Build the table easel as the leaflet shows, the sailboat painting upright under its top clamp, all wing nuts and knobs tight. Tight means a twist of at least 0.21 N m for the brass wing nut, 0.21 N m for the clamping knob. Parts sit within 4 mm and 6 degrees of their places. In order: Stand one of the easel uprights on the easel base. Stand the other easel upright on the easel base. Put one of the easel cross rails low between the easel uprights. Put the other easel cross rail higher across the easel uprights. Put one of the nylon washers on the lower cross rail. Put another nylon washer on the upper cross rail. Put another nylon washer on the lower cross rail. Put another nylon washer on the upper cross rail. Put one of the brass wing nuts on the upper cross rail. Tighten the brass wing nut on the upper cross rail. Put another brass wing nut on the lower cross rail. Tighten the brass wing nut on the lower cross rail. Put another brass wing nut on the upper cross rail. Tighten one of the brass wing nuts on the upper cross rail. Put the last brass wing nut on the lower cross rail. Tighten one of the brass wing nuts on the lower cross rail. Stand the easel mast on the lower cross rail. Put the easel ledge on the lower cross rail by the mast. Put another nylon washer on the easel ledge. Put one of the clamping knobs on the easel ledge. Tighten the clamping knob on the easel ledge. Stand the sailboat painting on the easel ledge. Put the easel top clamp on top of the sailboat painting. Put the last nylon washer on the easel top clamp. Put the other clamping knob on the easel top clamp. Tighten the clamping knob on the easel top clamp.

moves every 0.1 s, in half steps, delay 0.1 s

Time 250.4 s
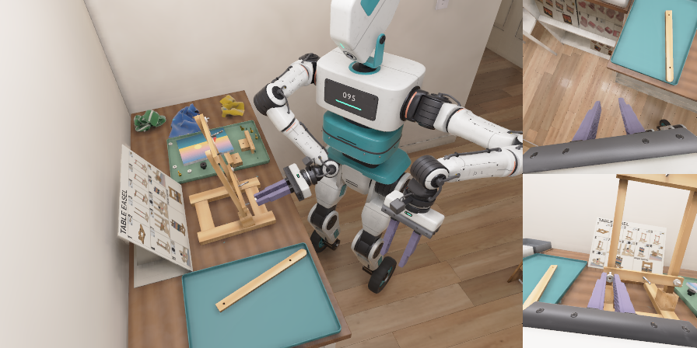C543 R472727461406522474473500596016e491658508 L564708386481596482431500573042e648656419

R482506495
R490504497
hold
hold
hold
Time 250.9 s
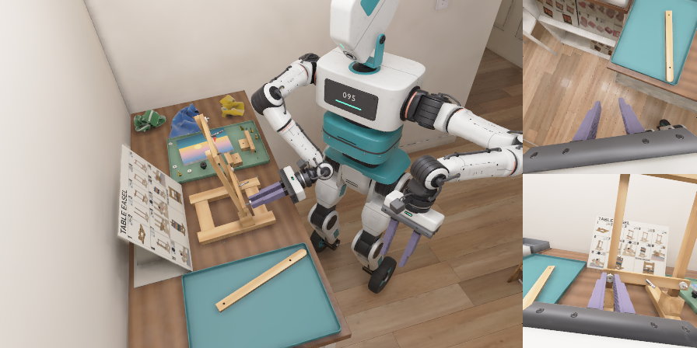C543 R468728460406523474473500596016e489658509 L564708386481596482431500573042e648656419

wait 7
R499500502
R497500501
hold
R496500498
R495500497
hold
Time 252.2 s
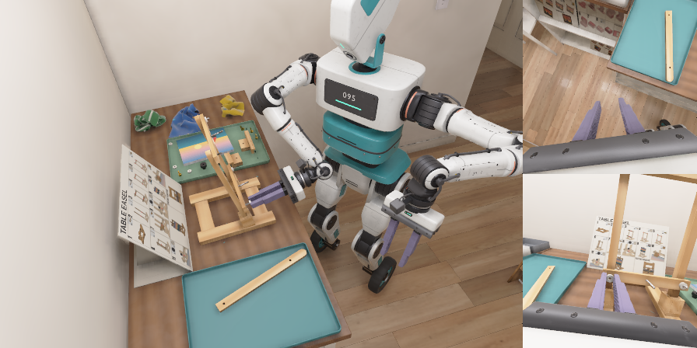C543 R468728460406523474473500596016e489658509 L564708386481596482431500573042e648656419

R496502500
hold
hold
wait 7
R498502499
R496502500
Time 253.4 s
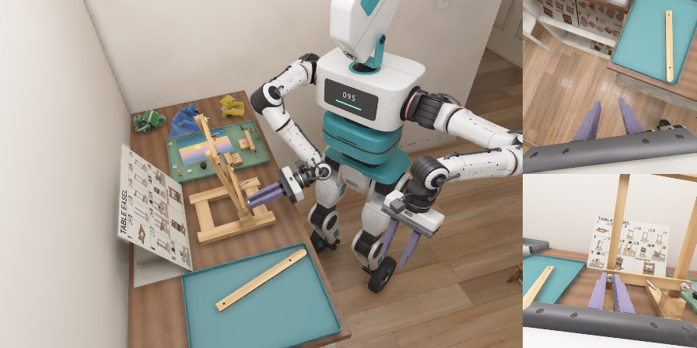C543 R467728459406523474473500596016e488658509 L564708386481596482431500573042e648656419

R494502499
R492502498
R490502497
R492502498
R492500498
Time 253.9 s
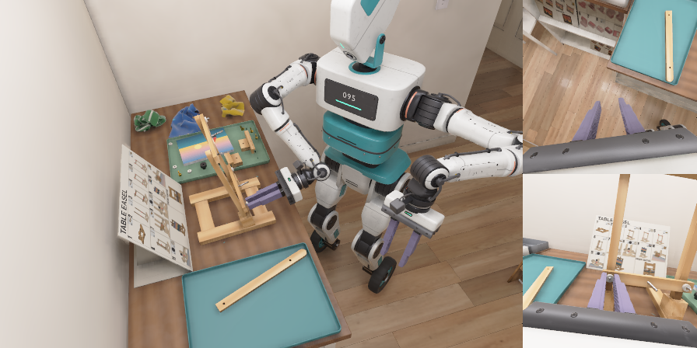C543 R465728459406522474473500596016e488658510 L564708386481596482431500573042e648656419

R494500499
R496500498
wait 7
R498500499500500500515
R498500499500500500510
hold
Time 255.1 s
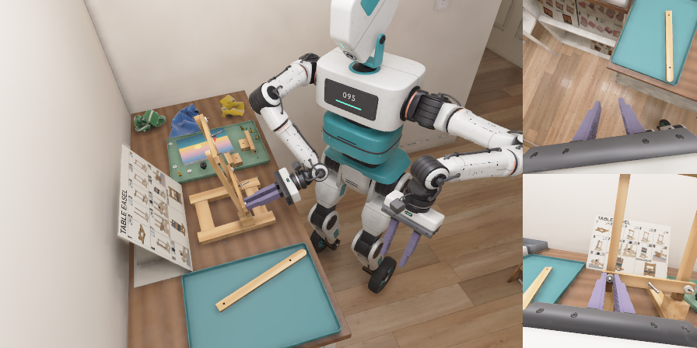C543 R464728459406523474473500596016e487658510 L564708386481596482431500573042e648656419

hold
hold
hold
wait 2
R507498504
R513496505e509494496
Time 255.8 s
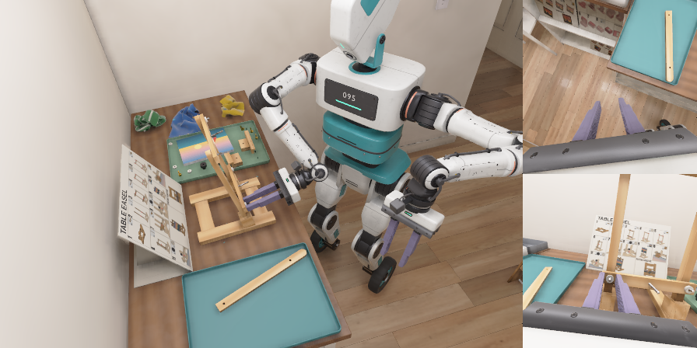C543 R464728459406522474473500596026e487658510 L564708386481596482431500573042e648656419

R524494505
R531492509
R535490515501500498500
R532492521503500495500
R525494531505500487500
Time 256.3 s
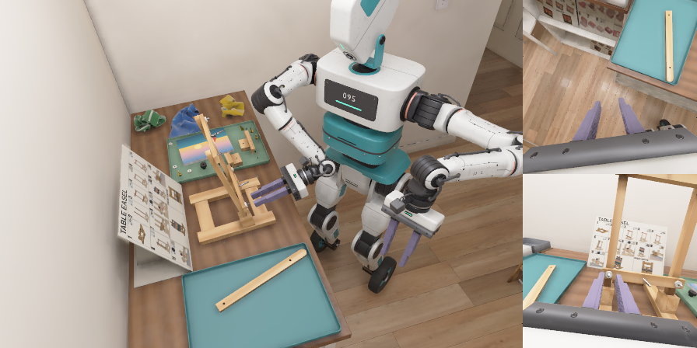C543 R472726462407524473472499596026e489657509 L564708386481596482431500573042e648656419

R518498540505500480500e474472525
R511500550506500474500
R505502556509500469500
R502502559511502465500
R503502560511502465500
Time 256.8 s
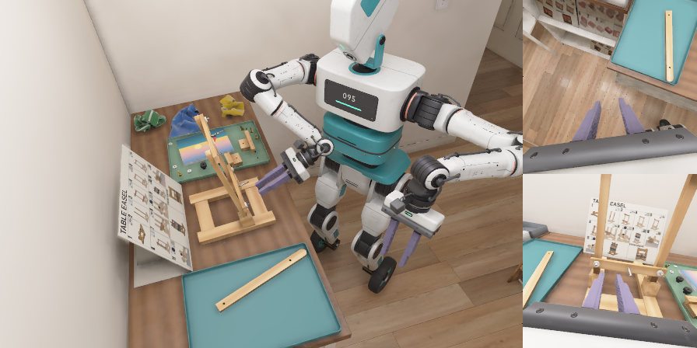C543 R475726474415546475472499596026e480650517 L564708386481596482431500573042e648656420

R503502560508500466500e448472577
R503502560508500466500
R502502562510502467500
R501504564512502468500
R496504565510500467500
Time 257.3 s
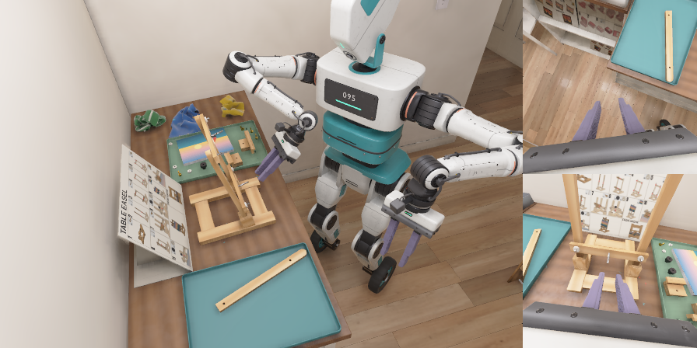C543 R476726491434573481472499596026e466643539 L564708386481596482431500573042e648656419

R486504567509500469500
R478508570509502469500
R474510570509502469500e484516633
R471510571508500471500
R470510572510500471500
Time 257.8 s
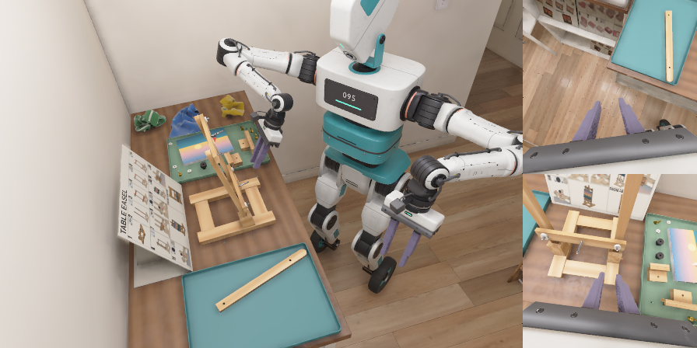C543 R471728510459590488472499596026e456645573 L564708386481596482431500573042e648656420

R469510574510500471500
R467510571508500471500
R461512563508500475500
R457514554508498479500
R450512546506496483500
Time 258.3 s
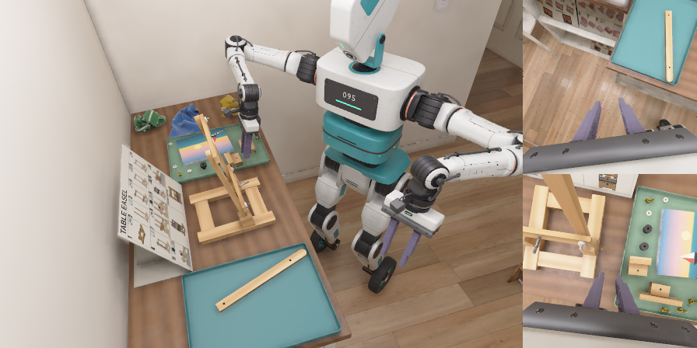C543 R461731528484599495471500596026e460656604 L564708386481596482431500573042e648656420

R443510541506496488500
R435508535505496491500
R432508528504494493500
R430508527504494493500
R429510525504494493500e496494491
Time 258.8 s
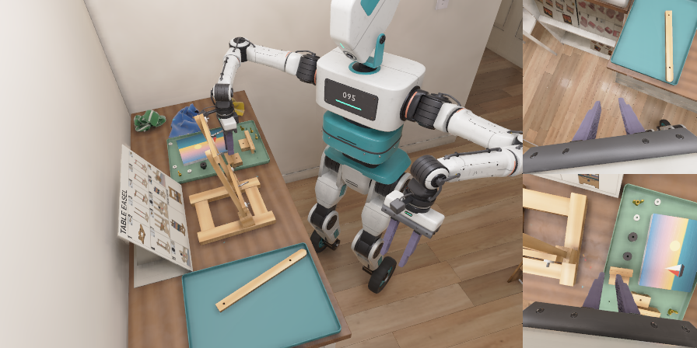C543 R445734538495600499466499594026e463662612 L564708386481596482431500573042e648656420

R428514518503494495500
R428516509502494496500
R428520501503494499500
R425520493502494501500
R425522489499494502500
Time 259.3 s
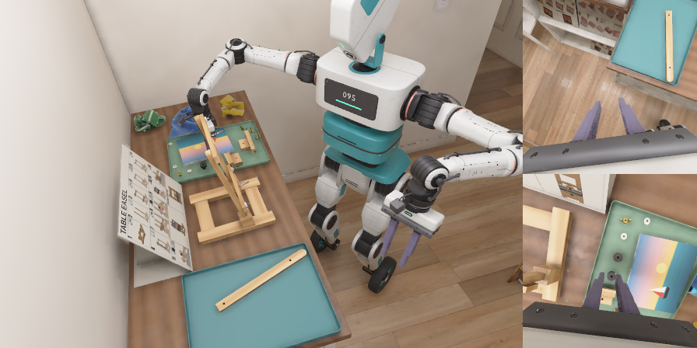C543 R425738540500600501461499592026e461660606 L564708386481596482431500573042e648655420

R426524487499494502500e482494451
R428524488501494503500
R432522488501494503500
R446524491499496502500
R458526494
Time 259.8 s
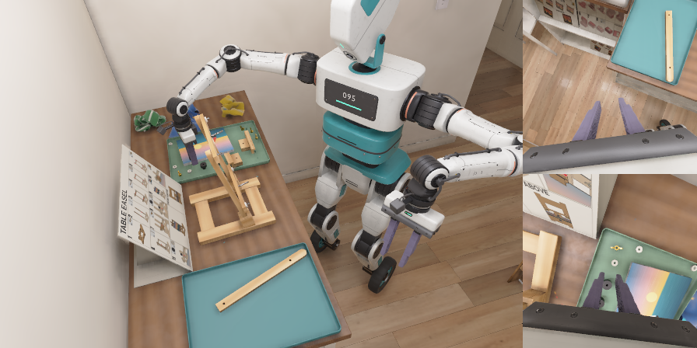C543 R406744537501600501456499590026e455660591 L564708386481596482431500573042e648656419

R472520497
R482512495
hold
R498502499
hold
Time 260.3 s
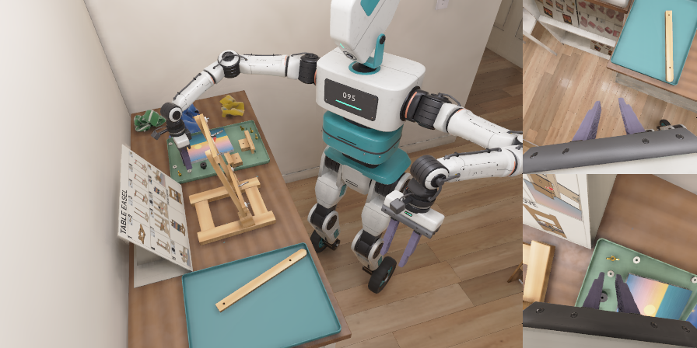C543 R401748536500600501455499589026e454663585 L564708386481596482431500573042e648656419

hold
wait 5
R500508500
R499516502
R499522502
R498524499
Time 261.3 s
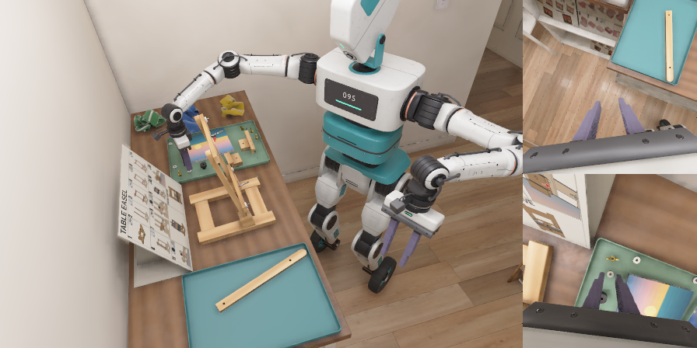C543 R400750536500600501455499590026e454663585 L564708386481596482431500573042e648656419

R498524499
R497520501
R499516502
R499510502
R498504499
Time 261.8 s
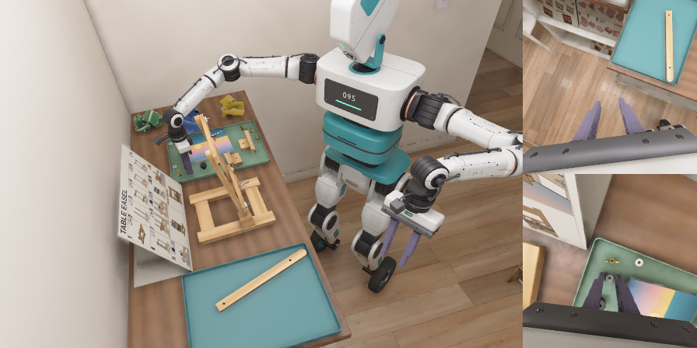C543 R400756537500600501455499590026e454666584 L564708386481596482431500573042e648656419

hold
hold
hold
R500500500500500500496
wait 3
R500500500500500500496
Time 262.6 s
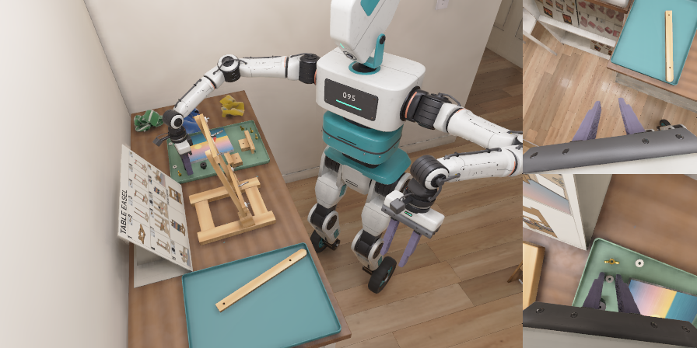C543 R400756536500600501455499590022e453666583 L564708386481596482431500573042e648656419

hold
R500500500500500500496
hold
R500500500500500500496
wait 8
R502494501
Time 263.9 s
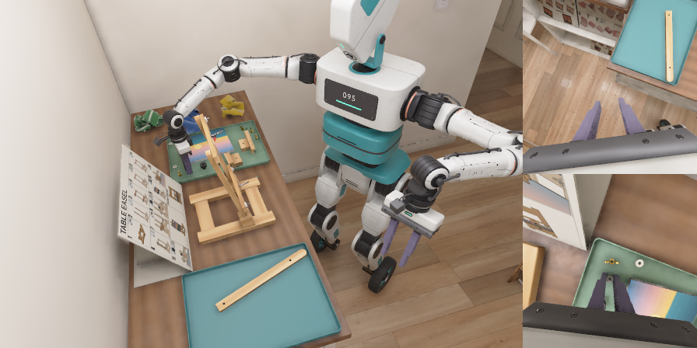C543 R400756536500600501455499590016e453666583 L564708386481596482431500573042e648656419

R502484501
R502468501e503482508
R506456501
R518452505500502500500
R530450506
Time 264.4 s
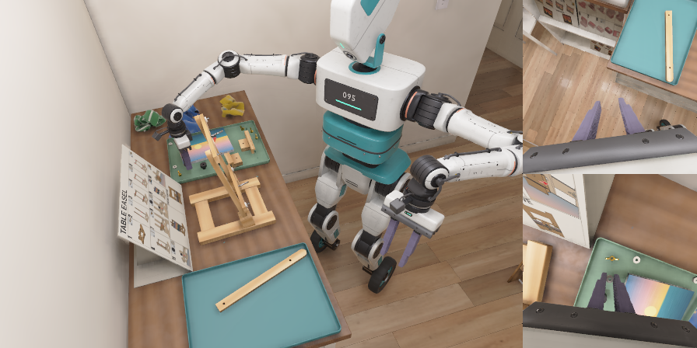C543 R401749537499600501456499590016e454663585 L564708386481596482431500573042e648655419

R545450509499504502500
R554452509499506502500
R558452509499506502500e519484550
R560450510500506500500
R563452509500506500500
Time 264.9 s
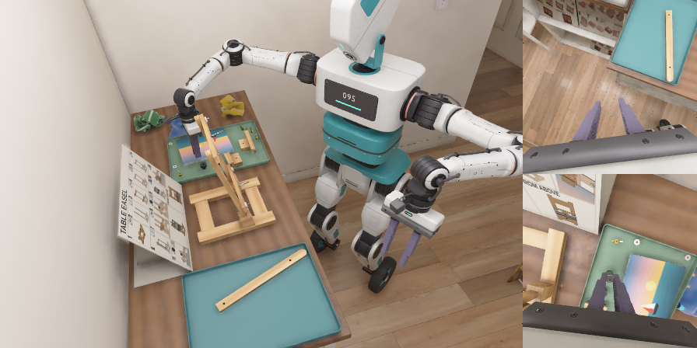C543 R414735539496600500460499592016e458658600 L564708386481597482431500573042e648656419

R563454507499506502500
R564454499499506506500
R562452489498506508500
R560454479498504508500
R556454473495504509500
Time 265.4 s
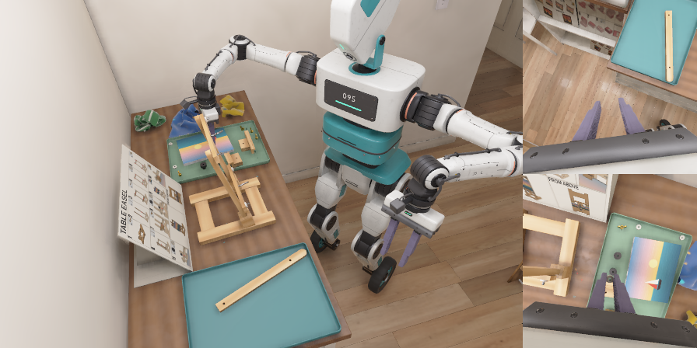C543 R431722539490599498465498594016e463659611 L564708386481596482431500573042e648656419

R557452471495506509500
R561452473495506509500e500478496
R562454471496504512500
R561458468496504512500
R556458461495504513500
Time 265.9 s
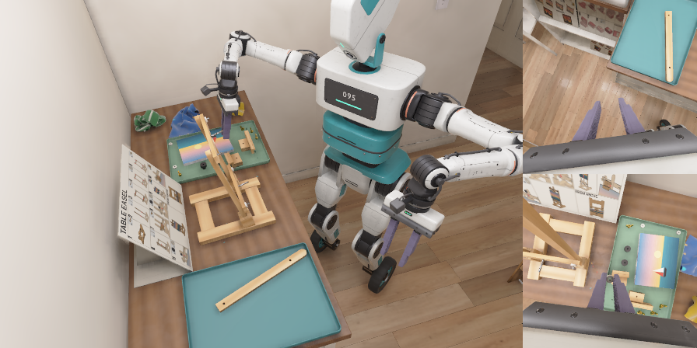C543 R447709532479598495470498595016e464654610 L564708386481596482431500573042e648655419

R549458453495502515500
R540458444495500520500e494446450
R530458437492500525500
R524456431490500529500
R518456429490500529500
